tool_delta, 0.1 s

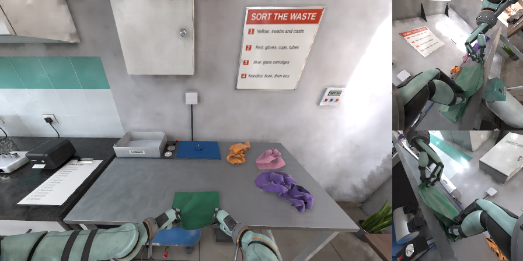R 77 577 285, -29 85 44, -46 -53 71, 0, tips 13 30 105, 18 41 105, 3 43 106. L -70 577 282, 38 86 35, -63 52 -58, 0, tips 12 -30 106, 17 -42 105, 3 -42 106. Base. Head 2 27. Camera 600, 0 49 87, 100 0 0

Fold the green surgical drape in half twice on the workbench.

R498505494t502522492i498488495m501492496 L495495494500500500500t503475490i499515493m501508495 B500500500
